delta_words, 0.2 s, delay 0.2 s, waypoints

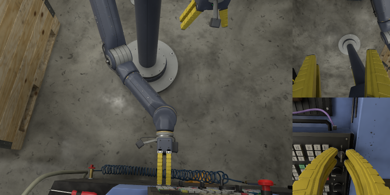R 60 848 -45, -4 0 -100, 9 100 -1, 19. L 192 669 478, 0 100 0, -100 0 -7, 110. Camera 1873, 0 95 30, 100 0 0

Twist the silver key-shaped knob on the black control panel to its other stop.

R near 1 tipleft 1 open 3 L right 0
